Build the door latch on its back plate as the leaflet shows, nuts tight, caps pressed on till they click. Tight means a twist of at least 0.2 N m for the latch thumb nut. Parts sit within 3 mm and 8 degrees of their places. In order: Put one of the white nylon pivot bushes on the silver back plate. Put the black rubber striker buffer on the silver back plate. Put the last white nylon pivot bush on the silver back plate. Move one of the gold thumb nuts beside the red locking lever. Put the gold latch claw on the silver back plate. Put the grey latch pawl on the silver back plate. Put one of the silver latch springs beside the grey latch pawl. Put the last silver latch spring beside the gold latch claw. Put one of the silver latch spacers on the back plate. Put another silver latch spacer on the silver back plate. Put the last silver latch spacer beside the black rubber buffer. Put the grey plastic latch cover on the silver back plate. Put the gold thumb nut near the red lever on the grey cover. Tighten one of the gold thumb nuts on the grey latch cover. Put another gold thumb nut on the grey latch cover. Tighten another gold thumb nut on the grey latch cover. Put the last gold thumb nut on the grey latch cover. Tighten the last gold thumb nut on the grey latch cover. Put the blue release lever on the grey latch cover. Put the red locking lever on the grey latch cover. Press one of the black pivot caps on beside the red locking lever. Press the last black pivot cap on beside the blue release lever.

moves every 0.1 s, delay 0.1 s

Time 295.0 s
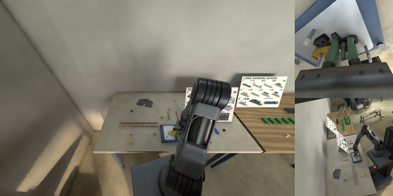C543 R561682343499600500593500464017e549555310

R500503501
hold
hold
R499503501
R498502502
R498502503
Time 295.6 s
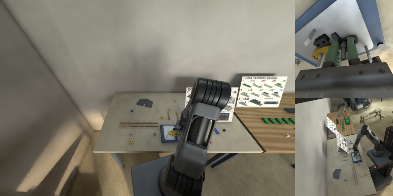C543 R561682343499600500593501464017e549555310

R499503502
R499503501500501500500
hold
R499502500500500501500
R499502501500497501500
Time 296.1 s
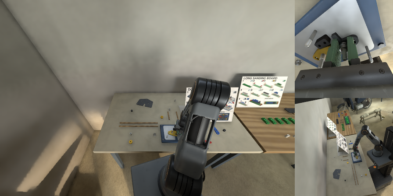C543 R561682343500600500593500463017e549555310

hold
R500503500
R500503500500502500500
R499502501500503500500
R500502500
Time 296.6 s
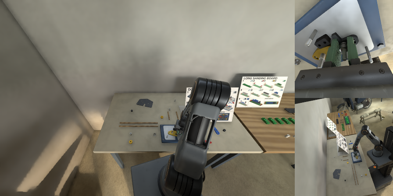C543 R561682343500600500593500464017e549555310

R500503499500498501500
R500503499499496501500
hold
R500502499500502500500
R500502499500504500500
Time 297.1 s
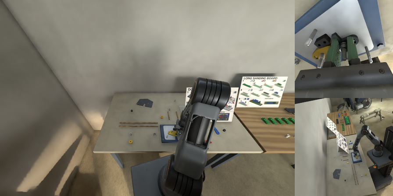C543 R561682343499600500594500466017e549555310

hold
hold
R500500500500500500500
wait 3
R500500500500500500515
R500501500500499500507
R500500499
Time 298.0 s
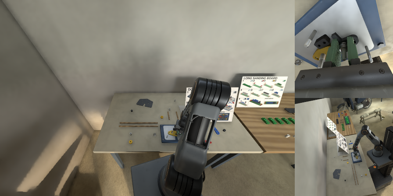C543 R561682343500600500593500463018e549555310

R500492499500499500500
R500481500
R496472500
R490469499500500500506
R475477499500499500500
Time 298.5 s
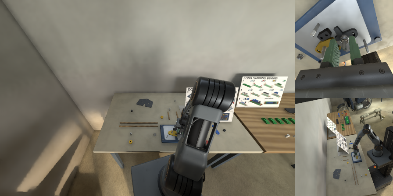C543 R560673343500600500593500464024e544549301

R459488499499497500500
R450498499499497501500
R447503498500497501500
R445504498500497500500
R445505499500497500500
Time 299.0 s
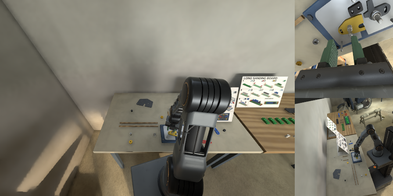C543 R536669342500600500595500469032e532546298

R452516499500497501500
R461527499500497501500
R473531499
R484529498
R493521499
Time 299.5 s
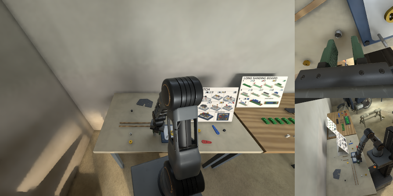C543 R515680341500600499596499473032e522553310

R497513500
hold
hold
R500500500
hold
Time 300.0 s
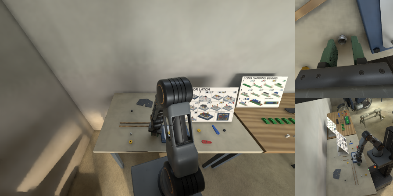C543 R514685341500600500596500473032e521555313

hold
R500502501
R499504503
R498505504500501500500
R499505502
R500505500
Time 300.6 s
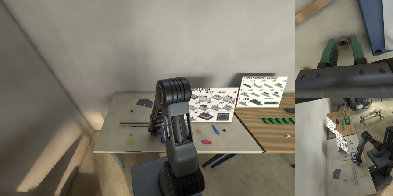C543 R513687342500600500596500472032e520557315

R500506500
R499506500
R499505500
R500503500
hold
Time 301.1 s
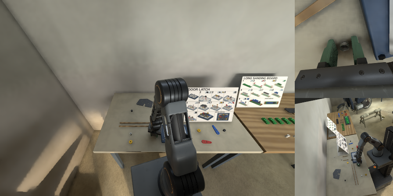C543 R513689342500600500596500472032e519559317

hold
R500500500501500500468
hold
R500500500500500500500
hold
